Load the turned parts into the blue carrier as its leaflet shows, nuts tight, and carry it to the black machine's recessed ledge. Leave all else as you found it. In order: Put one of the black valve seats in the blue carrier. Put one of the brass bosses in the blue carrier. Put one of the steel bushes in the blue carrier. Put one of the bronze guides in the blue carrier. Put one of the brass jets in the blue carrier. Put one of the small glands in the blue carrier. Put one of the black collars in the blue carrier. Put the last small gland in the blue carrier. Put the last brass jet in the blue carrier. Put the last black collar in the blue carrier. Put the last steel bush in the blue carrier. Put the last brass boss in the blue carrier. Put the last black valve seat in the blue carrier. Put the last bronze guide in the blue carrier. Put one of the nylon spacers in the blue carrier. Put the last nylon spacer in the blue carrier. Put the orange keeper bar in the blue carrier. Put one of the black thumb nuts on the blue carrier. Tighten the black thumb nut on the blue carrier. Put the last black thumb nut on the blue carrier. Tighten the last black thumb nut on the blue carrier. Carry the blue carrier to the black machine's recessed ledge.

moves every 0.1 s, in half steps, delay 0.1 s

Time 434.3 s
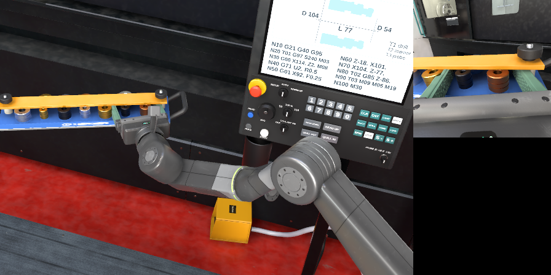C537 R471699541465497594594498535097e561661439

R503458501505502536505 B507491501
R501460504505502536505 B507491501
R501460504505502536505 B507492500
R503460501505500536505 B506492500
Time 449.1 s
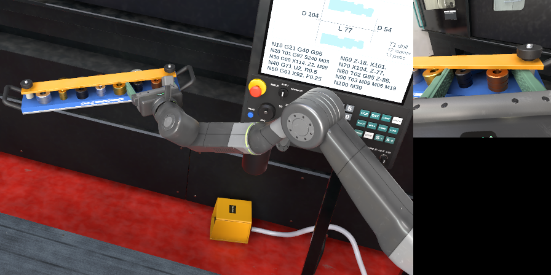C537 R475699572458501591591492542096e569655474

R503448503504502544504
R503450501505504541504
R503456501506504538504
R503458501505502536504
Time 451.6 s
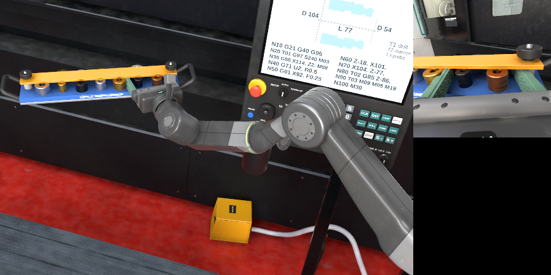C537 R475696572459497591591497541096e569655474

R503458501503502537504
R503458501503502537504
R503458501504502539504
R503462503504502539504
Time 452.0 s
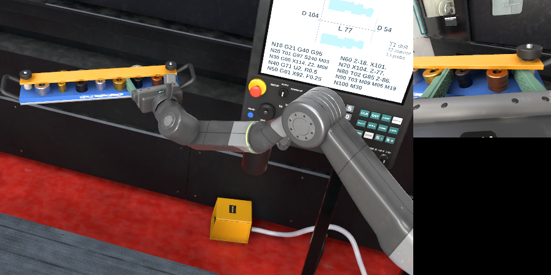C537 R475696572459498591591497541096e569654474

R503468503503502537504e490530508
R503476503503502537504e492538507
R503482501505502536504e492544507
R503486501505502536504e492550507
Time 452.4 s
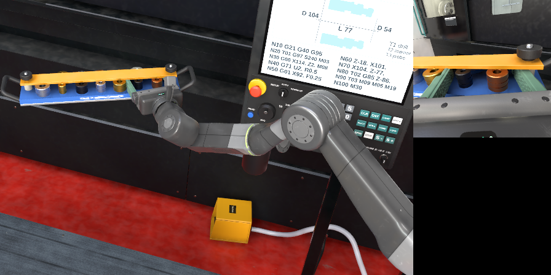C537 R476698572459497591591498541096e569656474

R503492501503502535504e492556507
R503500503503502535504e492562507
R501506502503502537504e490566508
R501510502503502537504e489568511
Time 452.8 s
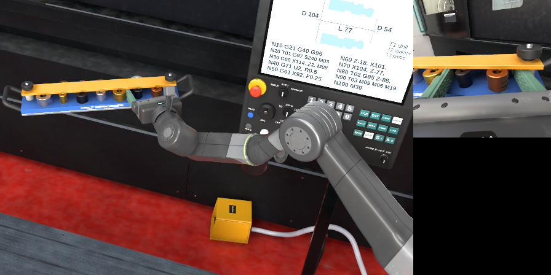C537 R476705572459498591591497541096e569663474

R503510501503502537504e491568510
R503506503505502536504e493566509
R503502503505502536504e493564509
R503498503503502537504e492562507
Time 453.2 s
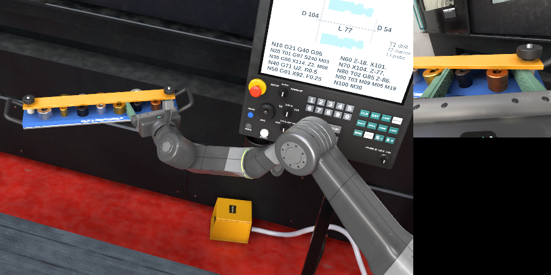C537 R475717572458497591591496541096e569673475

R503504501503502537504e492566507
R503504501503502537504e490568508
R501506502503502537504e490568508
R501504504503502537504e490566508
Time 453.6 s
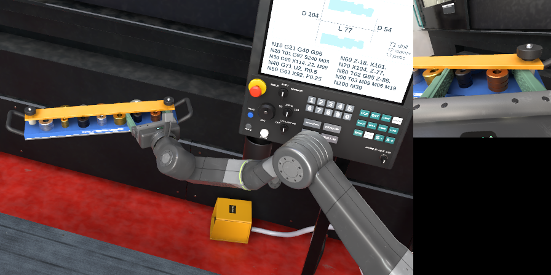C537 R476726572459498591591497541096e569682475

R503500503504502539504e492564507
R503502503503502537504e492564507
R503504501503502537504e492566507
R501504502503502537504e490566508
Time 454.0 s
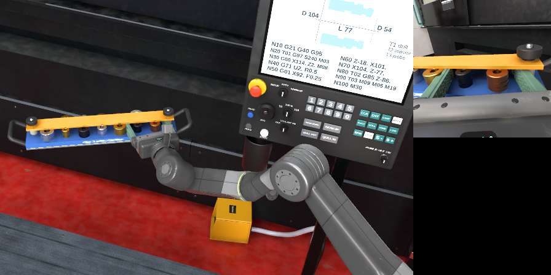C537 R476735572459498591591497541096e569692475

R501502502505502536504e492564507
R501502504505502536504e490564508
R503500503503502537504e492560507
R503498503503502537504e491560505
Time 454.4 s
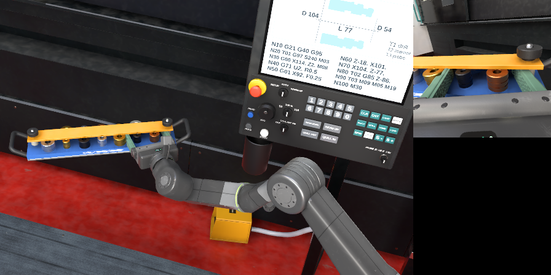C537 R475743572458497591591497541096e569701475

R503500501503502537504e491564505
R501506502503502537504e490568508
R501506502503502537504e490566508
R501502504503502537504e492562507
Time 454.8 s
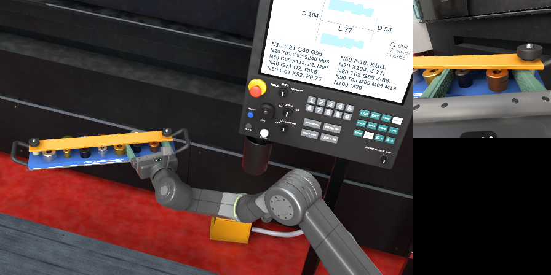C537 R476752572459498591591497541096e569710475

R501496504505502536504e492560507
R501496504505502536504e492560507
R503502501503502537504e492562507
R503506501503502537504e491564505
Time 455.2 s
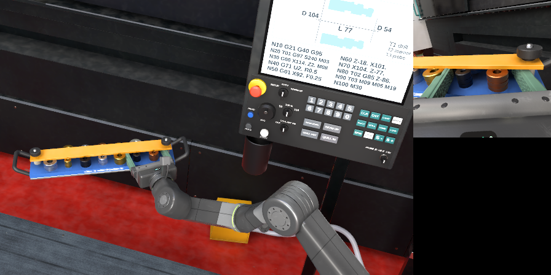C537 R476761572458497591591496541096e569719475

R501504502503502537504e491566505
R501502504503502537504e492564507
R501504504503502537504e492564507
R501502504503502537504e492564507
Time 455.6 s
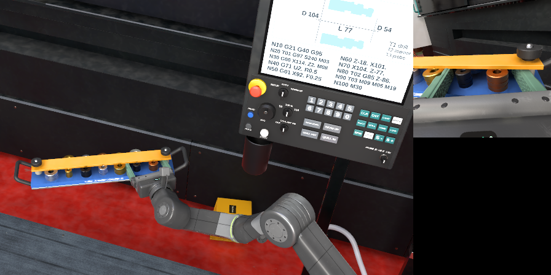C537 R476770572458498591591497541096e569728475

R501506502503502537504e492566507
R501504502503502537504e491566505
R501506502505502536504e492566507
R501502504505502536504e492564507
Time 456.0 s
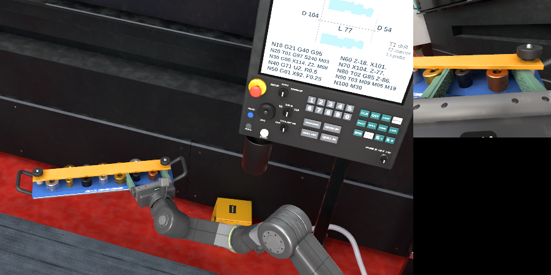C537 R476781572459498591591497541096e569738475

R501504504503502537504e492564507
R501500504504502539504e491562505
R501496504504502539504e491560505
R501490504503502537504e493556505
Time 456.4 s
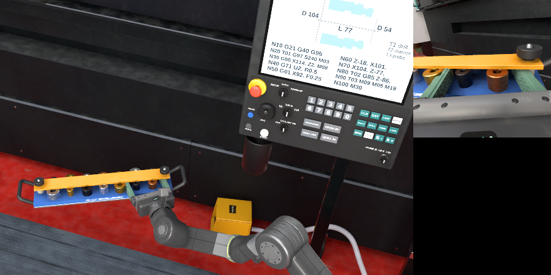C537 R476790572458497591591497542096e569748475

R501484504503502537504e493550505
R501476502503502537504e491540505
R501468502503502537504
R501462502505502536504
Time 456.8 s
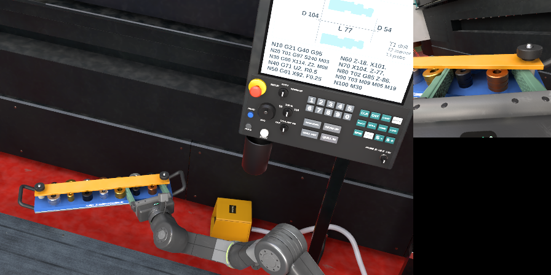C537 R476795572458498591591497542096e569754475

R501462504505502536504
R501462504503502537504
R501460504503502537504
R501458502503502537504
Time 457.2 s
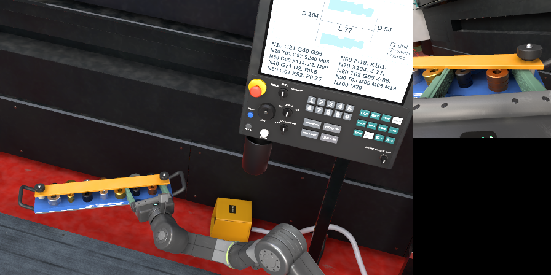C537 R476796572458498591591497542096e569754475

R501460502503502537504
R501460502503502537504
R501462504505502536504
R501460504505502536504
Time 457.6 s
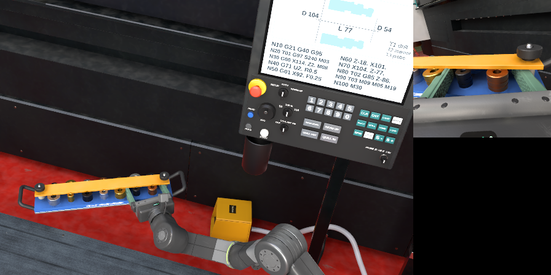C537 R476795572458498591591497542096e569754475

R501460504503502537504
R501460504503504537504
R501460502503502537504
R499460503503502537504
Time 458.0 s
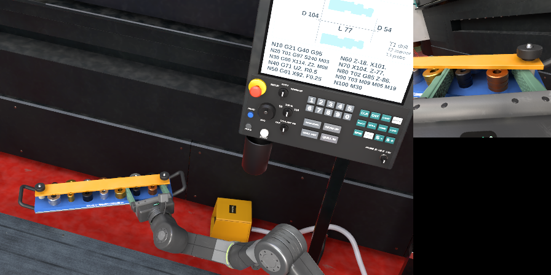C537 R476795572459497591591497541096e569754475

R501458502505502536504
R501458504503502537504
R501460504503502537504
R501460504503502537504
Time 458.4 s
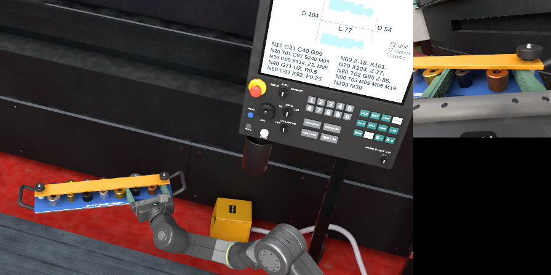C537 R476795572458498591591497541096e569754474

R501460504505502536504
R501460504505502536504
R502460506503502537504
R503460507504504539504
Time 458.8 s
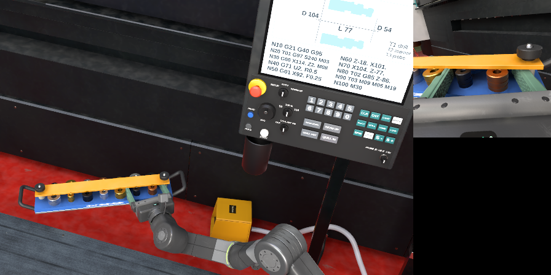C537 R476795572458497591591497541096e569754475

R505458513504504539504
R507458519504506539504
R510458522505506536504
R513460527505508536504
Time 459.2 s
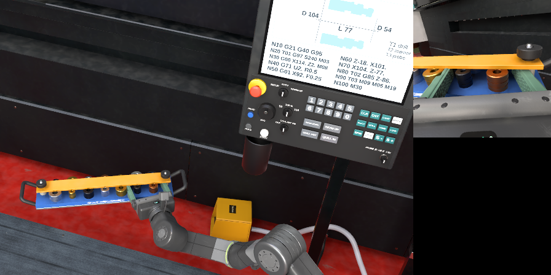C537 R476795574460497592592498540096e569755475

R514458531506508538504
R515456535508508538504
R517454539508508538504
R518458542508508538504
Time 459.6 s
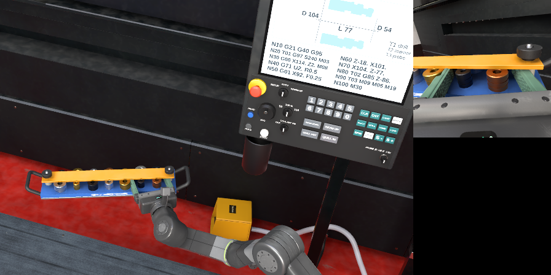C537 R479794581465495594594498535096e569759478

R519458544510510537504
R521456543510510537504
R520456542510510537504
R520454542509508535504
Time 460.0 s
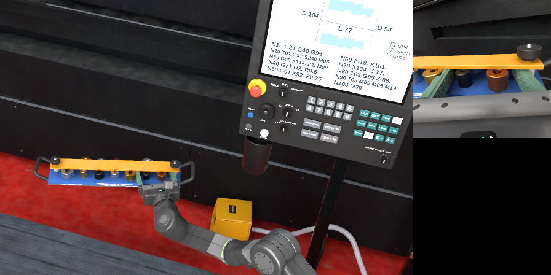C537 R483794590472494596596500528096e569765481

R517456540511508534504
R517456539513508534504
R515456535512506536504
R514454531512504536504
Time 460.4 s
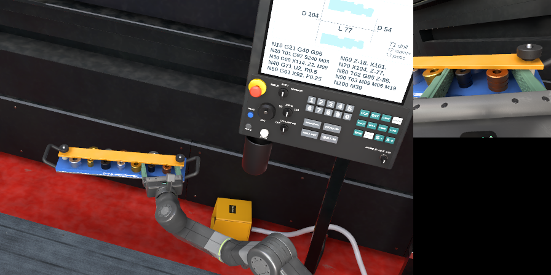C537 R487794599479493598598501521096e568773485

R511454528513504536504
R509456522513504536504
R507458519512502538504
R506456511512502538504
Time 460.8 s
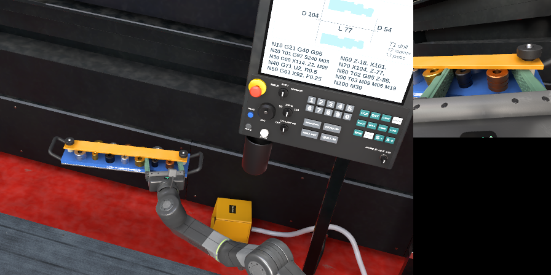C537 R489793605483492598599501517096e567781487

R505454507513500536504
R503456503513500536504
R503458501513500536504
R504458499513500536504
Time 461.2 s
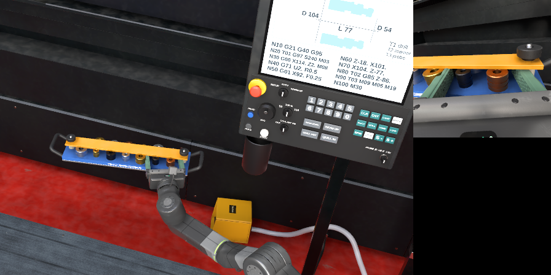C537 R490793607484492598599502516096e567785488

R505456496513500536504
R505456496513500536504
R507458495513500536504
R507460495513500536504
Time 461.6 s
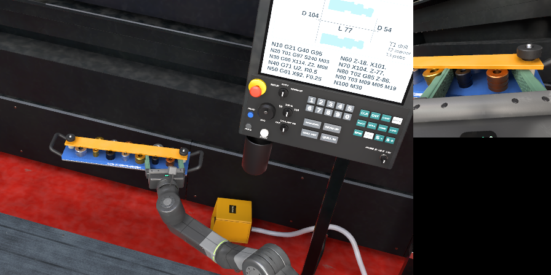C537 R489793607483492598599502517096e567787488

R507458497513500536504
R506456498512502536504
R505456496512502536504
R506456493513502536504
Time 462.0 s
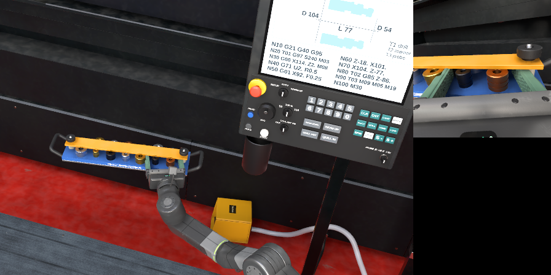C537 R490793607483492598599501517096e567787488

R507458495513500536504
R506458498513500536504
R506458498512500536504
R507458495512500536504
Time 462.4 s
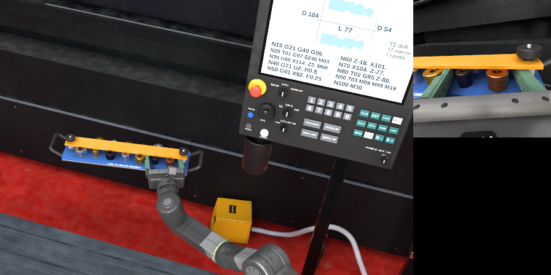C537 R489793607483492598599501517096e567787488

R506456493513500534504
R507456495513500536504
R507458497513502536504
R506456500513502536504
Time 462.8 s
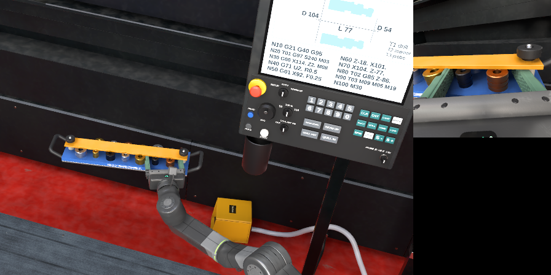C537 R489793606483492598598501517096e567785488

R506458498512502536504
R504458494512500536504
R506456493513500536504
R505456496513500536504
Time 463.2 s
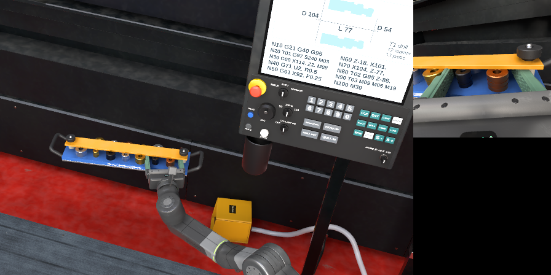C537 R489793606483492598599501517096e567786488

R508458499513500536504
R507458497513502536504
R507456497512502536504
R505458496512500536504
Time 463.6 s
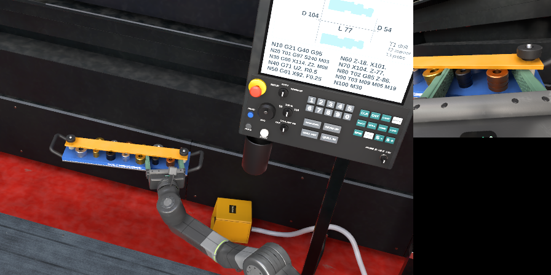C537 R490793607484492598599501517096e567786488

R505458496513500536504
R505458496513500536504
R507458495512502536504
R506456498512502536504
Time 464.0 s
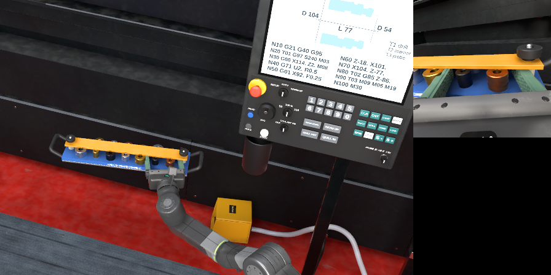C537 R490793606483492598599501517096e567786488

R506456498513500536504
R507458495513500536504
R505456496513500536504
R506456498513500536504
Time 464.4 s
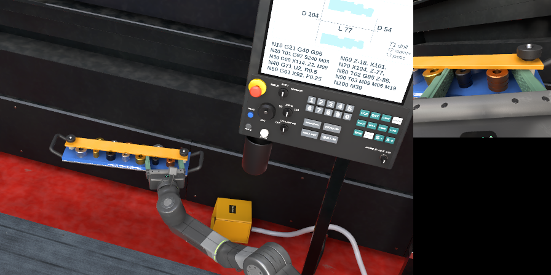C537 R490793606483492598599501517096e567786488

R507458495513500536504
R507456497513502536504
R506456498512502536504
R505458496512500536504
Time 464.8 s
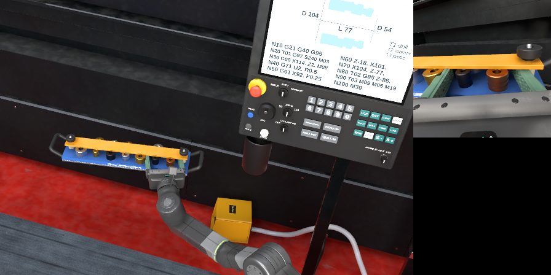C537 R490793607483491598599501517096e567786488

R505458496513500534504
R505456496513500536504
R506458498513502536504
R506456498513502536504
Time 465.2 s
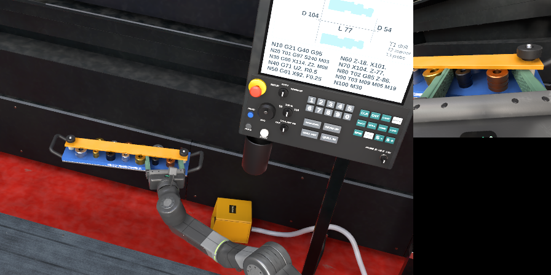C537 R490793606483492598599501517096e567785488

R505458496512500536504
R507458495512500536504
R505456496513500536504
R506456498513502536504
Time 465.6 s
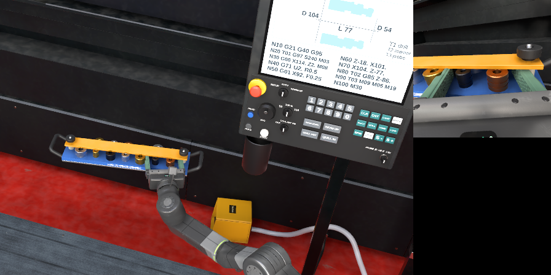C537 R489793606483492598599501517096e567786488

R507458497513500536504
R507458495513500536504
R505456496512500536504
R505456496512502536504
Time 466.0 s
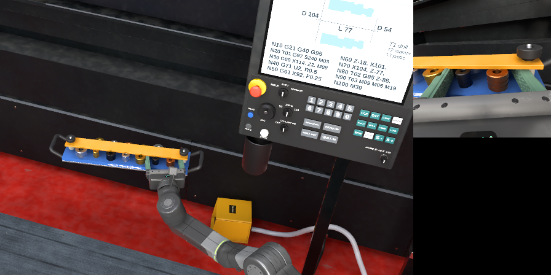C537 R489793607483492598599501517096e567786488

R507456495513502536504
R507456497513500536504
R506458498513500536504
R506456498513500536504
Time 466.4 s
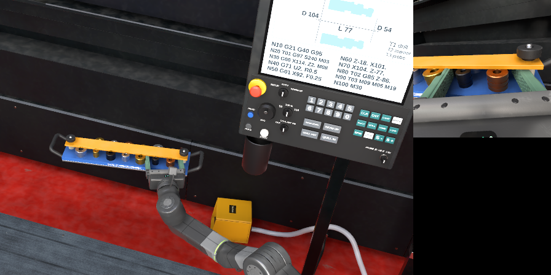C537 R490793606483492598599501517096e567785488

R505458496512502536504
R505456496512502536504
R505458496513500536504
R507458495513500536504
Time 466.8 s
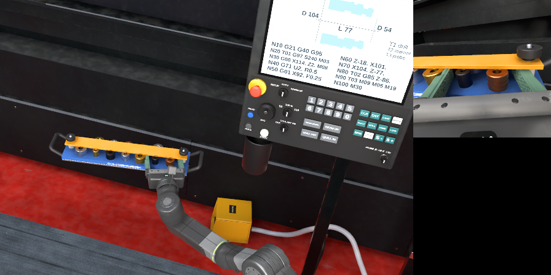C537 R489793607484492598599502516096e566787488

R507458497513500534504
R507458497513500536504
R507458497513500536504
R505456496512502536504
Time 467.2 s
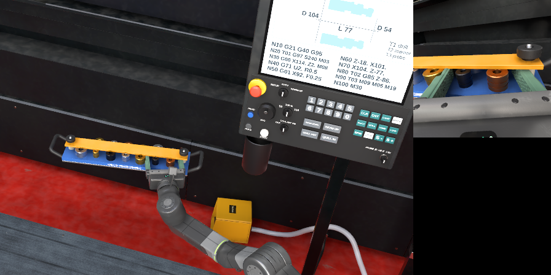C537 R490793607483492598598501517096e567786488

R505454496512502536504
R505456496513500536504
R507458495513500536504
R507458497513500536504
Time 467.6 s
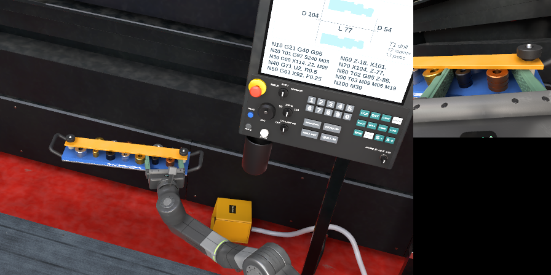C537 R489793606483492598599501517096e567786488

R506456498513502536504
R506456498512502536504
R507458495512500536504
R507458495513500536504
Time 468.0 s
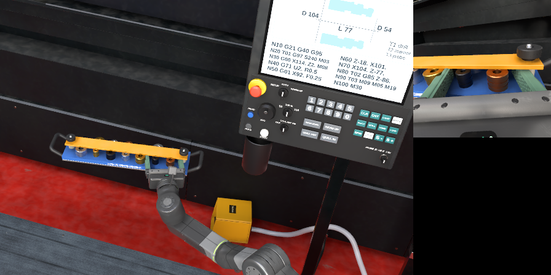C537 R490793607484492598599501516096e567787488

R505456496513500536504
R506458498512502536504
R506456498512502536504
R505458496513500536504
